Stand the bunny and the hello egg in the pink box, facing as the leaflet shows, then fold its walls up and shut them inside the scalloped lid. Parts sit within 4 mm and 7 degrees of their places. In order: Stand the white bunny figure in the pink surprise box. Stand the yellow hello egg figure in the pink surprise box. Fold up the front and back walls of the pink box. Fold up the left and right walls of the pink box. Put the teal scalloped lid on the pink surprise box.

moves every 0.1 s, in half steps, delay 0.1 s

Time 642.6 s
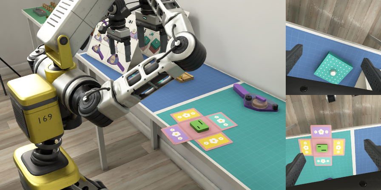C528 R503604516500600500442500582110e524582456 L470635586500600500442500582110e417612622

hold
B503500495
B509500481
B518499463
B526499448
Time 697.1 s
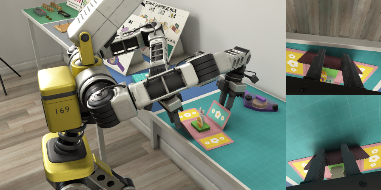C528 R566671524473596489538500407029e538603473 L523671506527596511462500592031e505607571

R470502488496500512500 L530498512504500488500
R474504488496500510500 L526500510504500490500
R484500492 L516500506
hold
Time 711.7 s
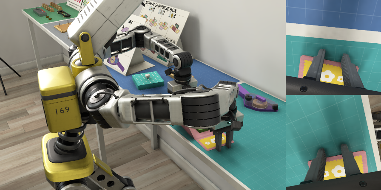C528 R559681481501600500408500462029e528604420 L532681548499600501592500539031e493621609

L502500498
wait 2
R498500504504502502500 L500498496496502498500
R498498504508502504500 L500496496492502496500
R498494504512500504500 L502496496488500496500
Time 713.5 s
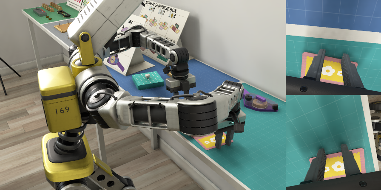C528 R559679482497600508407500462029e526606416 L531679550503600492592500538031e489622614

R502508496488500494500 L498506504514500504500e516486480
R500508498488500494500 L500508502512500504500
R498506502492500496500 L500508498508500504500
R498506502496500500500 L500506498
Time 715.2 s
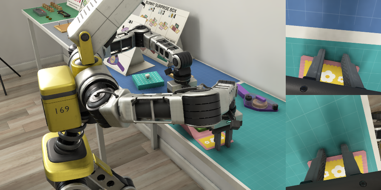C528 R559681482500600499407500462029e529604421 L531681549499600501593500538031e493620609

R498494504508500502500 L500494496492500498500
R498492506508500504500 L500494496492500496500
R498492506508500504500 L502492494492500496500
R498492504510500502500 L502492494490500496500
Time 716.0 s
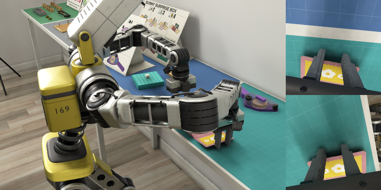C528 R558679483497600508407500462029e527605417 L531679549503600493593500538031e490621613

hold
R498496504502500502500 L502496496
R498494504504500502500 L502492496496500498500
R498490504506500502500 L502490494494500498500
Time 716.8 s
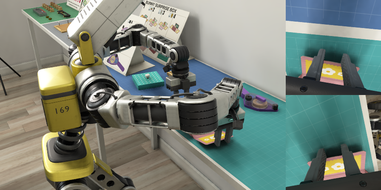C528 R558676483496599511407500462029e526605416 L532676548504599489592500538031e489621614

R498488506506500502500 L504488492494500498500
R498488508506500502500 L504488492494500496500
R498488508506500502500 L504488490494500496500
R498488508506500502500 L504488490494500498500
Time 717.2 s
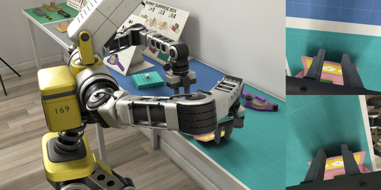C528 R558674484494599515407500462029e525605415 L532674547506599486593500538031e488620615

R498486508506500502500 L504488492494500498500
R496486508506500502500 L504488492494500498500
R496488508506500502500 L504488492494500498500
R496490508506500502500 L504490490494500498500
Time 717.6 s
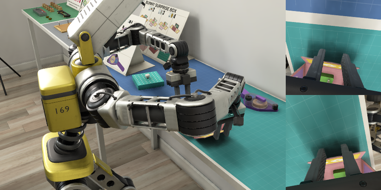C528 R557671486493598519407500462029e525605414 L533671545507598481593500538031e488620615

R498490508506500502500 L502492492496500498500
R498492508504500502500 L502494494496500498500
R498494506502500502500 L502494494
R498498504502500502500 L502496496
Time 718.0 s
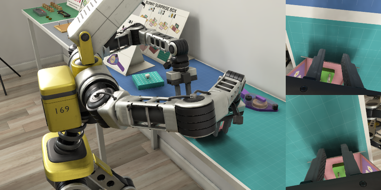C528 R557669487491597522407500462029e525605414 L533670544509597479593500538031e488620615

hold
hold
hold
R498502504502500500500 L502500496498500498500
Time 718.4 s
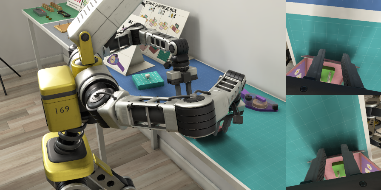C528 R556669488491597523407500462029e525606414 L534669543509597478593500538031e488620615

R496502510504500500500 L504502490496500498500
R494502516504500502500 L504504484494500498500
R492504520504500502500 L506504480494500498500
R492506522506500502500 L508504478494500498500
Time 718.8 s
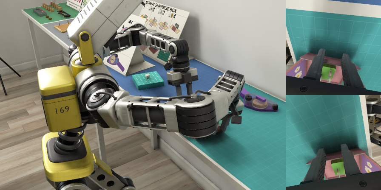C528 R555670491490596526407500462029e525606415 L535670540510596475593500538031e489621614

R492506522508500504500 L510504478492500498500e508502490
R490504524508500504500 L510506476492500496500
R490504526510500504500 L512504476492500496500
R490504526510500504500 L510504474490500496500
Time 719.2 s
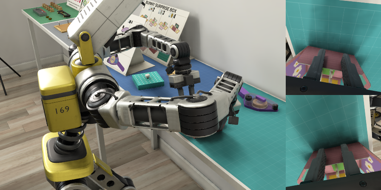C528 R553670496487594531407500462029e527607416 L537670536513594469593500538031e490622612

R490504526508500504500e504500506 L510506472490500498500
R490500528508500502500e504496508 L510504476492500498500
R490500526508500502500 L510504478492500496500
R492500522508500504500 L508502480494500496500
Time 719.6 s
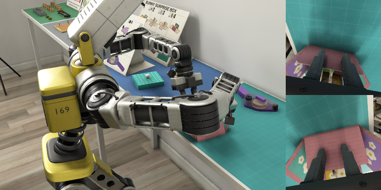C528 R551671501486592536407500462029e527607417 L539671531514592464593501538031e491624611

R492502520 L506502482494500498500
R494502514 L504500488
R494502512502500500500 L502500492
R494502510 L502500494
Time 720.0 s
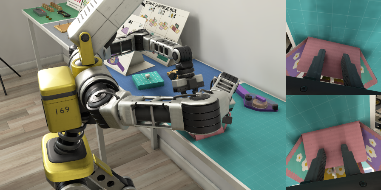C528 R550671505484591539407500462029e529607419 L540671528515591461593501538031e492626610

L502500494
R498502502
hold
hold
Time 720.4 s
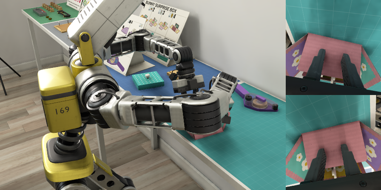C528 R549671506484590540407500462029e529607419 L540671527515591461593501538031e493626609

L502500498
L504500494
hold
L502500494
hold
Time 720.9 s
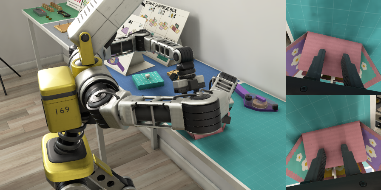C528 R549671506484590540407500462029e529607419 L541671526515591461593501538031e494626608

hold
hold
R502502496 L498500506
R506500488 L496500512
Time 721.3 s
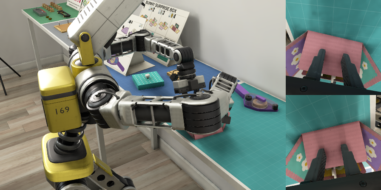C528 R549671506484590540407500462029e529608419 L541671526516591461593500538031e494626608

R508500480 L492500518
R510500474 L490500524
R512500468498500500500 L488500530502500500500
R516500466496500498500 L486500532504500502500e484490520
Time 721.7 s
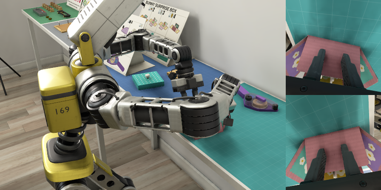C528 R551671501484590540407500462029e527609416 L539671530516591461593500538031e490626612

R516498462494500496500 L486498536506500502500
R516496460492500496500 L486496536508500504500
R516492464490500498500 L486494532510500504500
R514492468490500498500 L490494526508500504500
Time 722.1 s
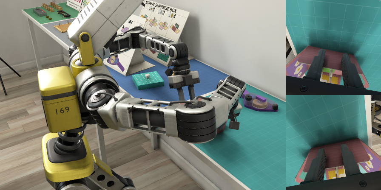C528 R554670493486593535407500462029e524609413 L536670538514593465593500538031e487624616

R508496482 L494496514
L498498504502500500500
R500500500
hold
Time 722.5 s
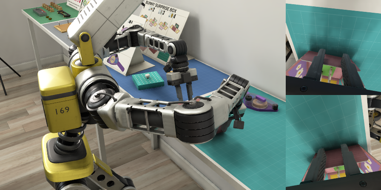C528 R556670490487594532407500462029e524608412 L535669540513594468593500538031e487623617

R500500500500500500503 L500500502
R506500498502496500500 L494496516502496502500
R510502498504492500500 L488492530504492504500
R512502498506488502500 L482490542504490504500
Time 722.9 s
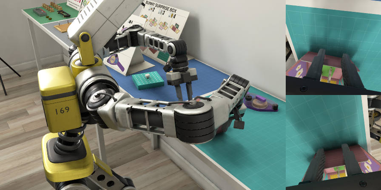C528 R557670489486593533408500461032e524609412 L534669542513594470592501540031e485622618

R516502500506486504500 L478490550504488504503
R520502500508484504500 L474488558506486504500
R520502502508480504504 L472488564506484506500e456480532
R522502502508478504500e516502522 L470492568508482508500e454484536
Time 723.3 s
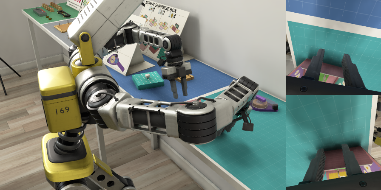C528 R560670489480591536413500450032e526611415 L529666554513596474588502548034e476620625

R522504504508478506503 L468494572508482508505e448490534
R524504506510478506500 L464496578508482506500
R524504510510478508500 L462496582508482508500
R522502514508476508500 L462494584508480508500
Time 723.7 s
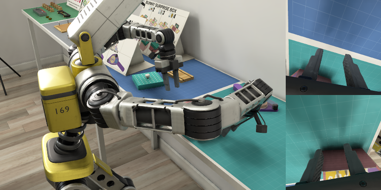C528 R565671490469587537423500436039e531612422 L521665570511598481580503560039e463618633

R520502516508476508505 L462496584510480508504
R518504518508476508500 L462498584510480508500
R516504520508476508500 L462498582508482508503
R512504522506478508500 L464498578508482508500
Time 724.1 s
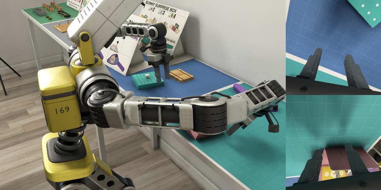C528 R569671494457583536436500423044e537615433 L513664588507599489570503572046e449619637

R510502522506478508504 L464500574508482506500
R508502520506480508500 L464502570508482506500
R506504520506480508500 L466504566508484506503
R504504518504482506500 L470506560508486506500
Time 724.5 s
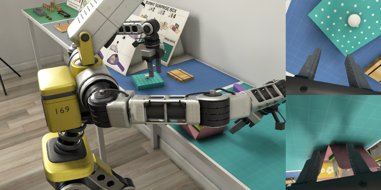C528 R571672499446578532449500414048e541619445 L505664604504600495559502580049e438620639

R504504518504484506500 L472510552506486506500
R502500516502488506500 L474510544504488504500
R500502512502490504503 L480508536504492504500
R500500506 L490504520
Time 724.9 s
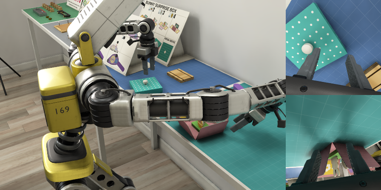C528 R572672502439575527459500409048e542622455 L499666615501600499552501586049e431621639

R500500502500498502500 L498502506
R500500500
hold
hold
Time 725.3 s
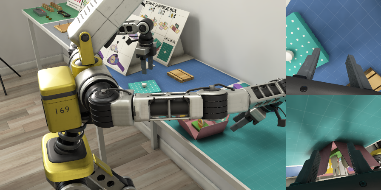C528 R572672503438574526461500408051e542622456 L498667616500600500551500586049e430621639

hold
L498500488
L496500476
L494500466
L494502462
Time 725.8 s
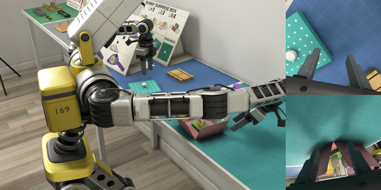C528 R572672503438574526461500408051e542622456 L498667614500600500551500586049e431621639

L492502458500502500500e512492498
L492504456500502500497
L492504456
L492506456
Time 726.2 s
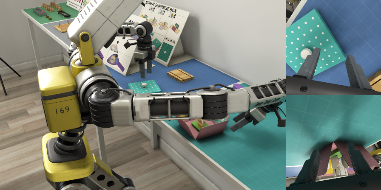C528 R572672503438574526461500408051e542622456 L496667604500600500552500586046e434620639

L492506458500502500500
L494510460
L496518466
L496524476498500500497
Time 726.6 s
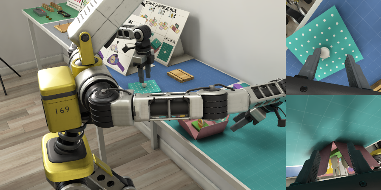C528 R572672503438574526461500408051e542622456 L495669595500600500552500585046e438620639

L496526488498500500497
L498524496500500500500
L500514500
L500504500
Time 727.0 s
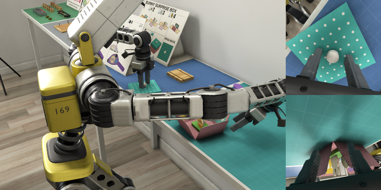C528 R572672503438574526461500408051e542622456 L494674592500600500553500585043e439622639

hold
hold
L500502500500500500492
L498502498
L498502498500500500492
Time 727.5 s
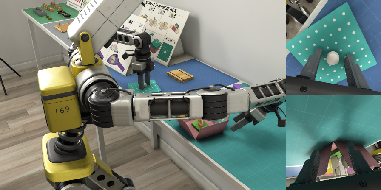C528 R572672503438574526461500408051e542622456 L494675592500600500553500585035e439622639

L498500500500500500492
L500500500
L500500500500500500492
hold
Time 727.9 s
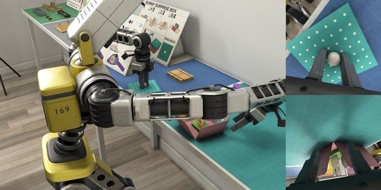C528 R572672503438574526461500408051e542622456 L494675592500600500553500585021e439622639

L500500500500500500492
hold
L500500500500500500492
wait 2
L500490500
L500478498
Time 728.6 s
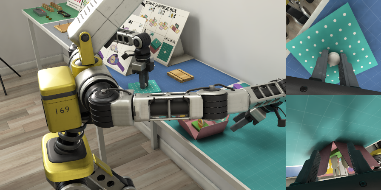C528 R572672503438574526461500408051e542622456 L494675592500600500553500585020e439622639

L502468498
L502464496
L504460492
L508456486498500498500
